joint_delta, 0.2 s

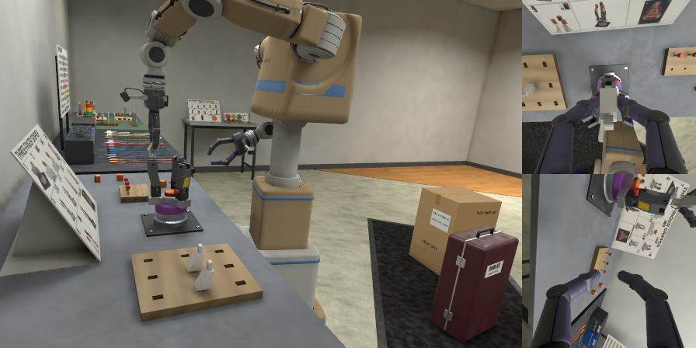R joints -37 18 -55 122 45 -9 -27, 240 -117 162, 88 22 -43, 35 33 88, 25, tips 0 -21 146, 0 21 146. L joints 105 6 -118 80 -66 18 -93, 428 130 248, 0 1 -100, 20 -98 -1, 19, tips 0 17 145, 0 -18 146. Torso joints 665. Base. Camera 351 1136 422, -22 -94 -24, -97 21 8

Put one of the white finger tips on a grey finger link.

R500500500500500500500501t500500500i500500500 L498497498494500503497485t500473486i500539477 B500500500
